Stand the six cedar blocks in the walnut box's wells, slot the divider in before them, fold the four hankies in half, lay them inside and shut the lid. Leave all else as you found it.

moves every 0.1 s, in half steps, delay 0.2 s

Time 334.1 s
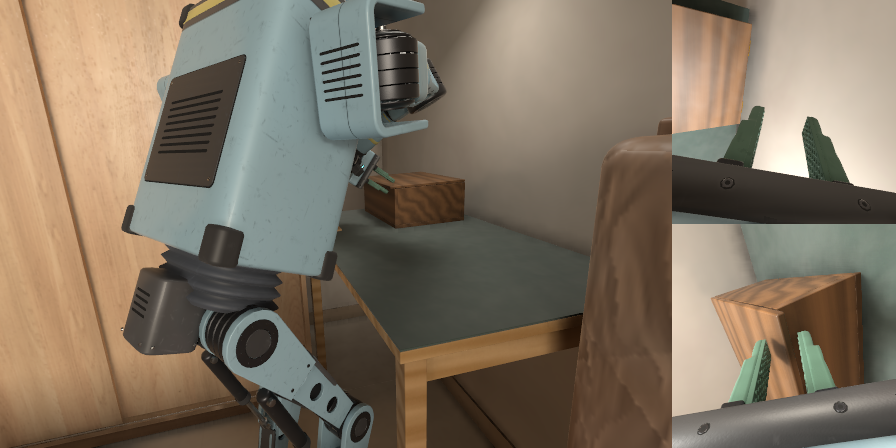C514 R536542522579558520443581487035e548477467 L556459575557581514579441519045e464455543

R481478472498500508500e510472494 L500500500500500500540
R482472450496500516500e522444487 L500500500500500500528
R481470437494500522500e526428480
R483476431493502523540e530434476
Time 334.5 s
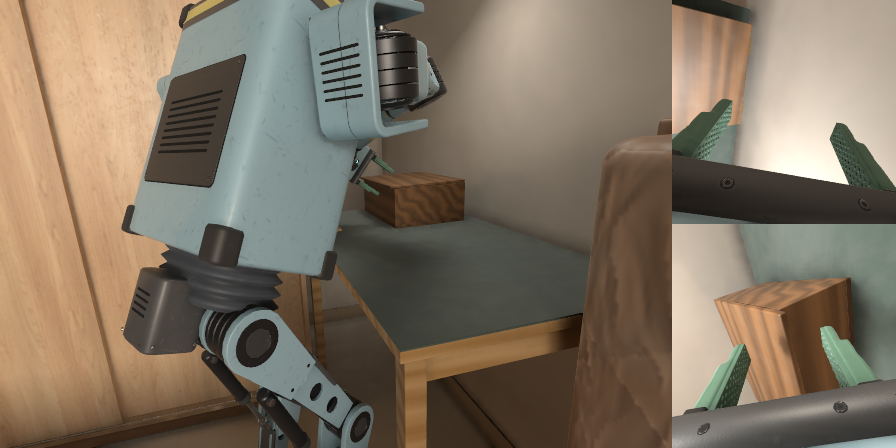C514 R532538517577561519440579486070e548476467 L556459576557581514579441519103e464455543

R495478431494502522500e537440469
R506484431494500525500e547446461 L500502500
R514484434494500525500e554454454
R514484434493502523500
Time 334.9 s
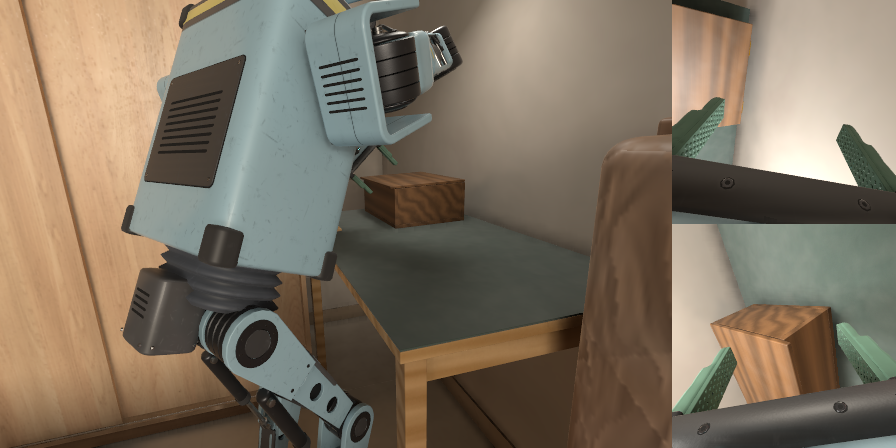C514 R530533503566574517428568483105e555462462 L556459576557581514579441519109e464455543

R512484433493502523500
R509484439494500522500
R507490464496500514500
R504496486
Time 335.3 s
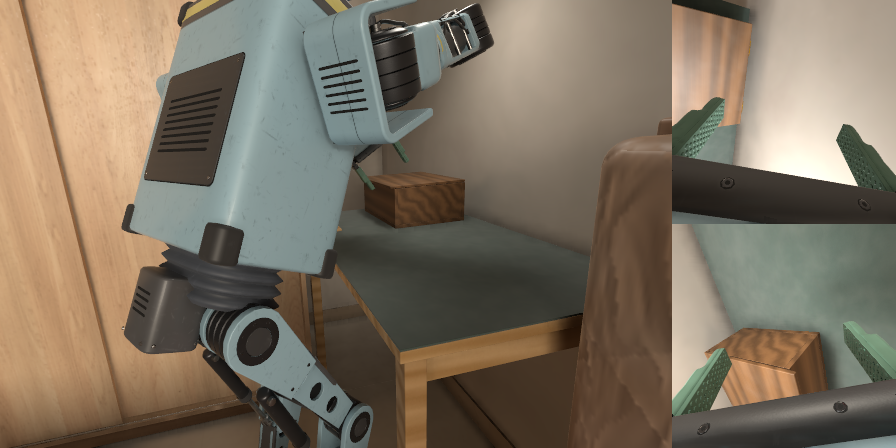C514 R533529489552585513418553480110e567455452 L556459575557581514579441519109e463455543

hold
hold
B499500500
B492503500
